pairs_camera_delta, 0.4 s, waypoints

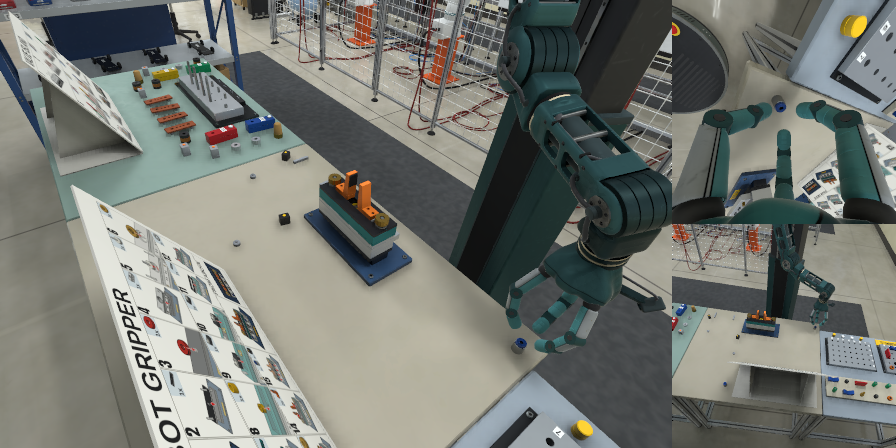R 305 162 571, -35 81 47, -76 5 -65, 34, tips 0 -25 152, 22 13 152, -22 13 152. Base. Camera 551, 4 -73 -68

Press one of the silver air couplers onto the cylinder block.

position x=-2 y=+20 z=+20 rotation rx=+0.5 ry=-0.1 rz=+0.2 grip=-4 thumb thumb_x=+0 thumb_y=+2 thumb_z=+0 index index_x=-3 index_y=-1 index_z=+0 middle middle_x=+3 middle_y=-2 middle_z=-1 | base forward=+0 left=+0 turn_left=+0.0
